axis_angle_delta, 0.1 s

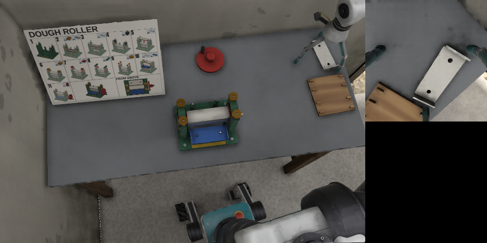R 565 -479 22, 0 0 -100, 0 -100 0, 168, tips 0 -91 199, 79 45 200, -79 45 200. Base. Camera 93 207 1179, 30 -9 -95, -29 -96 0

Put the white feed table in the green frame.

position: 0.0 0.1 -0.4; rotation: 0.36 -0.84 0.40 0.2; gripper: 16.8; thumb: 0.0 0.0 0.0; index: 0.0 0.0 0.0; middle: 0.0 0.0 0.0
base: 0.0 0.0 0.0
